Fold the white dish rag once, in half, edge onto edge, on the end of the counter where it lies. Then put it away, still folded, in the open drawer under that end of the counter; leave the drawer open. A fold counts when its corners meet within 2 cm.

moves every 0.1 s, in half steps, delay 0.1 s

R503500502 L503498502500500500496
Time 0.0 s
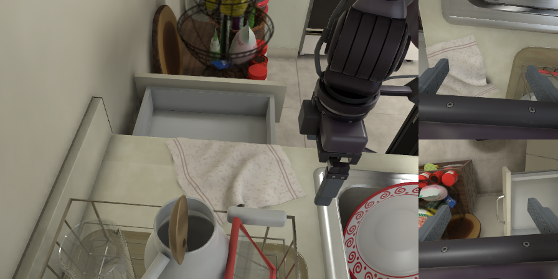C550 R560583449500600500491500400110e600516514 L543612330500600500491500400110e618524338

L496500507498510499500
L483500515494524498491e472504503
L477500521492532497500e466510501
L475502520492534497487e465508503
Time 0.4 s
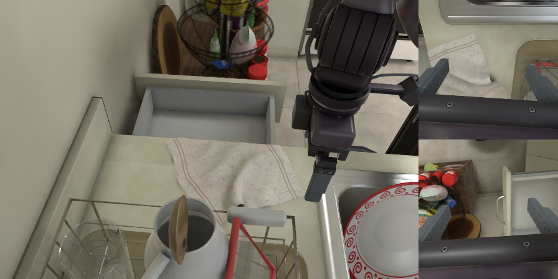C550 R560583449500600500491500400110e600516514 L540612332501600497479498402103e615524338

L475500520494536498500e466502511
L475500520493536500495e466500516
R503498502 L475500520491536499500e466498519
L474500521492534497496e465498518
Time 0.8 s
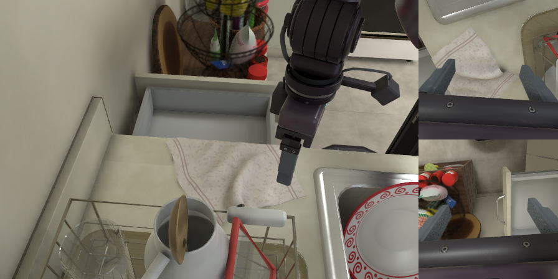C550 R560583449500600500491500400110e600516514 L534613336501600491453493412092e609525340

L474500521494534498500e465504513
L472500520494536498495e468508508
L474500519491536499500e470506514
L475500520491534499496e469502518
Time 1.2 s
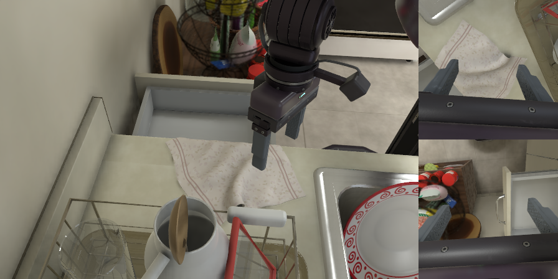C550 R559583449500600500491500400110e600516514 L527613340500599486431490428083e602525343

L474500521492534497500e471506515
L474500521494536498496e470510509
L474502521494536498500e472508513
L474500519491534499495e473506516
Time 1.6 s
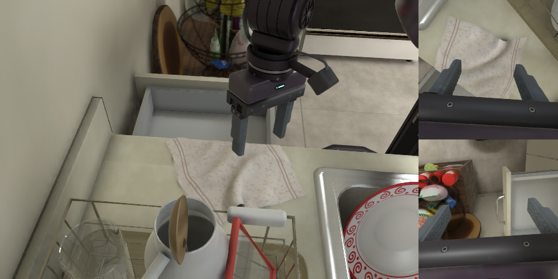C550 R559583450500600500491500400110e600516514 L521614345497598481414488450075e597526346

L472500520491534499500e474508514
L474500521494534498496e473510511
L474500521494534498500e475508512
L472500520491536499495e476508515
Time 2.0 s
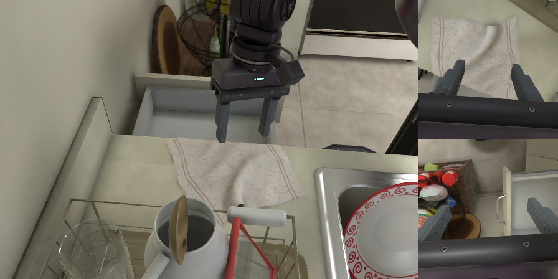C550 R559583450500600500491500400110e600516514 L515614349493597477404487474066e592528348

L472500520491536499500e477510514
L474500521492534497496e477514509
L474500521494534498500e478510512
L474500521494536498496e480508513
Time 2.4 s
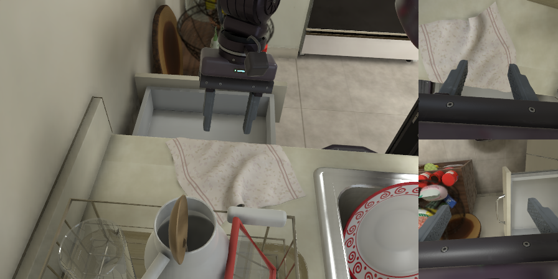C550 R559583450500600500491500400110e600516514 L508615353488596473401488502057e587530351

L473500523491536499500e478512512
L471500522491534499495e477516509
L471500522494534498500e479514510
L471500522494536498496e481510511
